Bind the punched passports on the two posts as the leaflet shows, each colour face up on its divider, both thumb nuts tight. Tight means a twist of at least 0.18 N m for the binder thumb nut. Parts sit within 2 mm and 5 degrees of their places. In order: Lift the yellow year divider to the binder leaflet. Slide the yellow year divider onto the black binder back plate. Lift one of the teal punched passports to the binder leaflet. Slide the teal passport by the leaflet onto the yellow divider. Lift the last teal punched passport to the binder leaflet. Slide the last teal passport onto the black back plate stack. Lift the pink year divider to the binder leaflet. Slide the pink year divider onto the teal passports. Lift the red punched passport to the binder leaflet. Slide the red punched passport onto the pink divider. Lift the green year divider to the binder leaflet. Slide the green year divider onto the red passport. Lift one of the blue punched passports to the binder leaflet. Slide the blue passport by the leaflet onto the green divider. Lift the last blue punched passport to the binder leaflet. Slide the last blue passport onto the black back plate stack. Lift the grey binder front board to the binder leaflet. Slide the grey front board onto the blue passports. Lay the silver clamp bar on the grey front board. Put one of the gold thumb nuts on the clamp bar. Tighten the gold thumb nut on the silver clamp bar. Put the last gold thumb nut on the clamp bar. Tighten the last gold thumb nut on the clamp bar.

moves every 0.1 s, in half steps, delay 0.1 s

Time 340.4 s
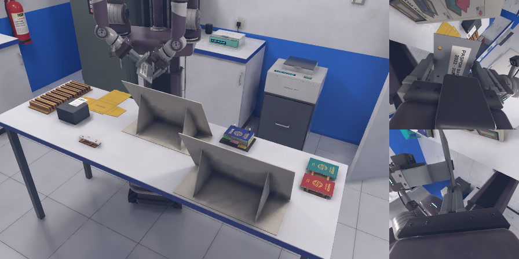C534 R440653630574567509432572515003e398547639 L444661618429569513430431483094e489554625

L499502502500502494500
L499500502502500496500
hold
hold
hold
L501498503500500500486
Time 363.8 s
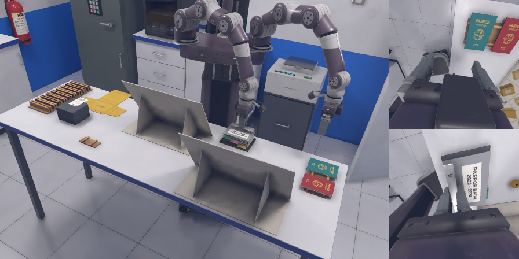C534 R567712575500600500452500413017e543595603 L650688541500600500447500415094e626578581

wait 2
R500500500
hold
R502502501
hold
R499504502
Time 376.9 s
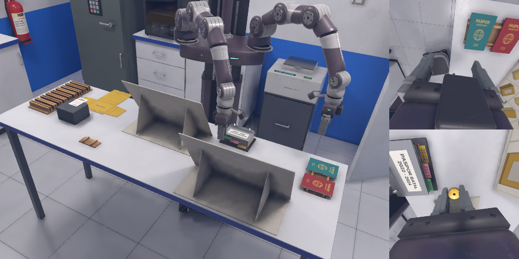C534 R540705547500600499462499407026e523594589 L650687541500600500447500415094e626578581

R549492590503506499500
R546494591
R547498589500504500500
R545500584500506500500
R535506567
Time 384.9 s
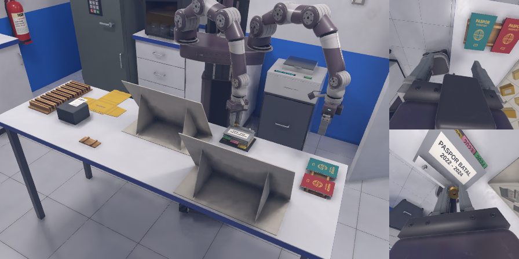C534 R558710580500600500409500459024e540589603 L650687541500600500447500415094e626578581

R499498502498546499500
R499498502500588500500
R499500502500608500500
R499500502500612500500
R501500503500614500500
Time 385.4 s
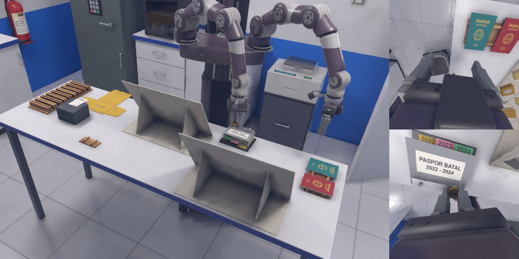C534 R558710580500600500402500520024e540589603 L650687541500600500447500415094e626578581

R501500503498614499500
R501500503498612499500
R501500503501612498500
R502500501499614497500
R502500501498614499500
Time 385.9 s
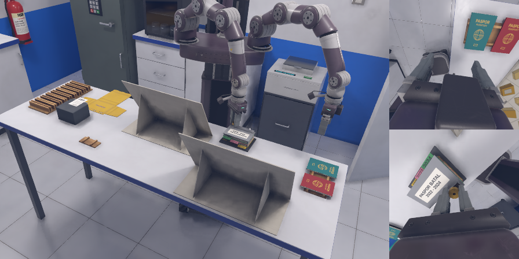C534 R558710580500600500467500594024e540590603 L650687541500600500447500415094e626578581

R502500501498612499500
R502500501499612497500
R502500501499614497500
R502500501498614499500
R503500499498612499500
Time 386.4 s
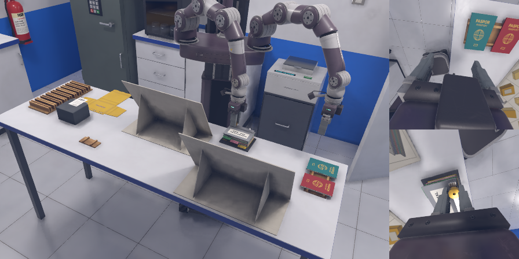C534 R558710580500600500564500577024e540590603 L650687541500600500447500415094e626578581

R501500498498612499500
R501500498498614499500
R501500498498614499500
R501500498498612499500
R501500498498612499500
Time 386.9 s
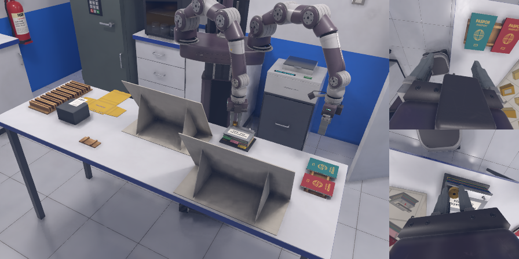C534 R558710580500600501597500474024e540590603 L650687541500600500447500415094e626578581

R499500497498614499500
R498500499497614501500
R498500499497614501500
R498500499498612499500
R498500499498612499500
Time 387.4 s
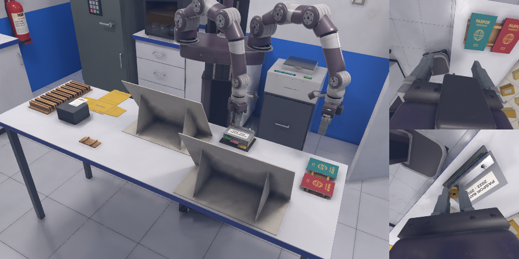C534 R558710580500600500537500407024e540590603 L650687541500600500447500415094e626578581

R498500499498614499500
R498500499498614499500
R497500501498606499500
R497500501498566499500
R497500501499526502500
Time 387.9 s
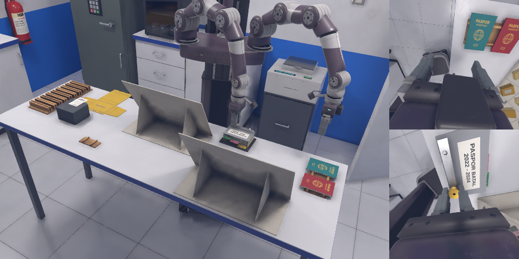C534 R558711580500600500444500417024e539590603 L650687541500600500447500415094e626578581

hold
hold
R497500501498498499515
R497500501498498499512
hold
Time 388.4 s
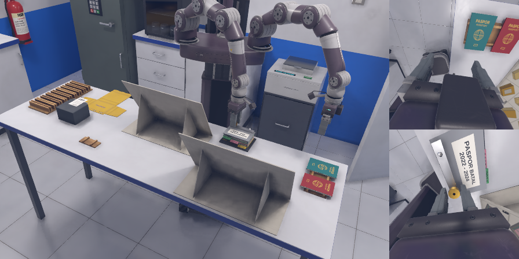C534 R558711580500600500440500420039e539590603 L650687541500600500447500415094e626578581

hold
R498498504500492500500
R498498504500454500500
R499498502500414500500
R499498502500392500500
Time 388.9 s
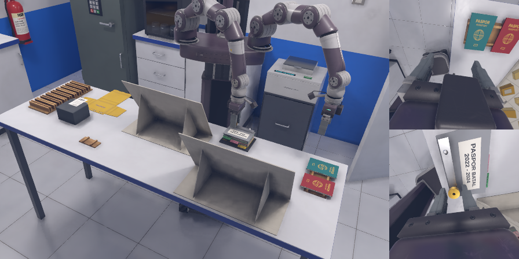C534 R558711580500600500459500409036e539590603 L650687541500600500447500415094e626578581

R499498502500386500500
R499498502500386500500
R497498501500388500500
R497498503500388500500
R498498504500386500500
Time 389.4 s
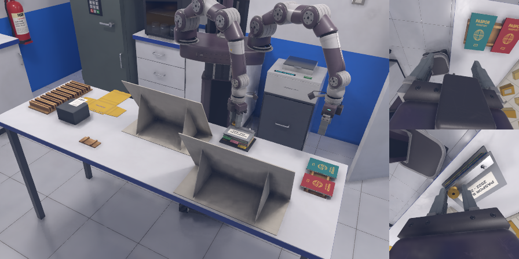C534 R558711580500600500557500418036e539590603 L650687541500600500447500415094e626578581

R499498502500386500500
R499498502499388502500
R499498502499388502500
R499498502500386500500
R497500501500386500500
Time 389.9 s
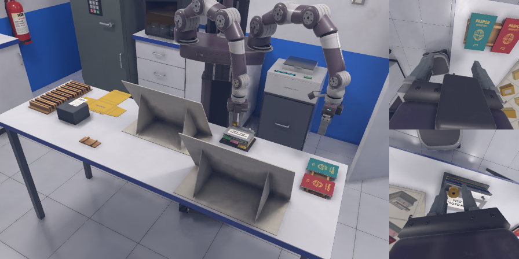C534 R558711580500600499600500507036e540590603 L650687541500600500447500415094e626578581

R497500503500388500500
R498498504500388500500
R499498502500388500500
R499498502500386500500
R499498502499386502500
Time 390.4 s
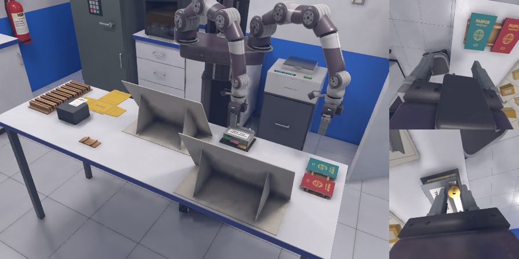C534 R558711580500600500545500589036e539590603 L650687541500600500447500415094e626578581

R499498502499388502500
R499498502500388500500
R497500503500386500500
R497500503500386500500
R497498503500388500500
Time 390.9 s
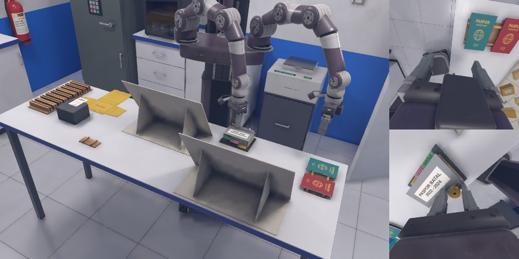C534 R558711580500600500446500584036e540590603 L650687541500600500447500415094e626578581

R499498502500388500500
R499498502500388500500
R499498502500386500500
R499498502498386499500
R499498502498394499500
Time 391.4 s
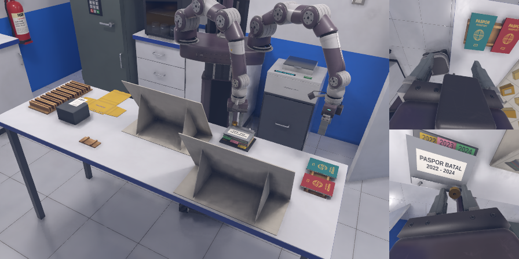C534 R558711580500600500400500497036e540590603 L650687541500600500447500415094e626578581

R497498503500434500500
R497498503500476500500
R497498501500496500500
R499498502500500500464
hold
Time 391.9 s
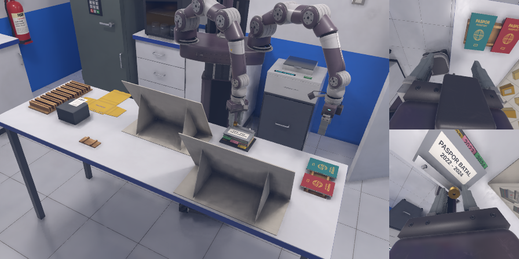C534 R558711580500600500409500458036e540590603 L650687541500600500447500415094e626578581

hold
hold
R498498504500508500500
R498498504500546500500
R498498504500588500500
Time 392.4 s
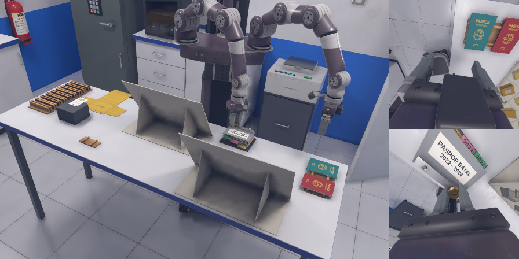C534 R558711580500600500407500463026e540590603 L650687541500600500447500415094e626578581

R499498502500608500500
R499498502500614500500
R499498502498614499500
R501498503498614499500
R501498503500614500500
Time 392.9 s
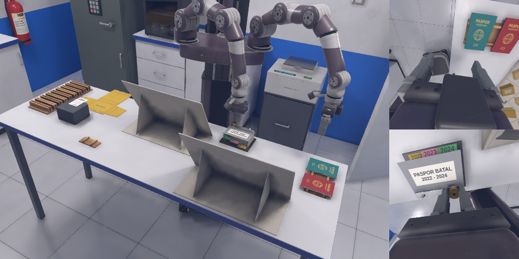C534 R558711579500600500418500557026e540590603 L650687541500600500447500415094e626578581

R501498503501614498500
R501498503499614497500
R502500501498614499500
R502500501498614499500
R502500501499614497500
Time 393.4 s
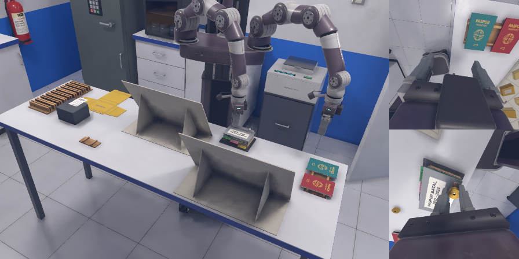C534 R558711580499600500506500600026e540590603 L650687541500600500447500415094e626578581

R502500501499614497500
R503500499499616497500
R503500499499614497500
R503500499498614499500
R501500498498614499500
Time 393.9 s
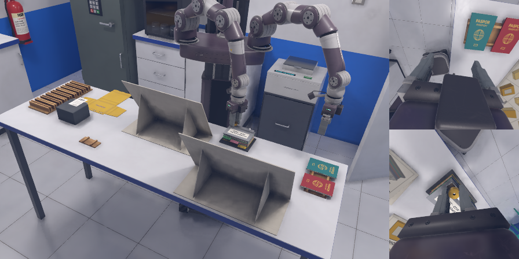C534 R558711580499600500589500546026e539590603 L650687541500600500447500415094e626578581

R501500498498614499500
R501500498498614499500
R499500497498614499500
R499500497498614499500
R499500497498616499500
